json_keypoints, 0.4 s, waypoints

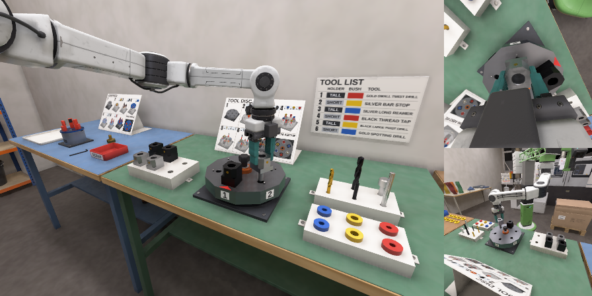R 488 -524 158, 0 0 -100, -34 94 0, 48. Base. Camera -59 -325 415, 92 -13 -36, -16 -99 -4
{"arm": {"points": [488.0, -524.3, 277.9, 499.5, -555.9, 157.8, 476.2, -492.1, 158.0]}, "base": [0.0, 0.0, 0.000]}

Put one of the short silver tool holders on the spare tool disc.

{"arm": {"points": [488.6, -524.1, 275.0, 498.4, -551.2, 155.0, 478.7, -496.7, 155.1]}}
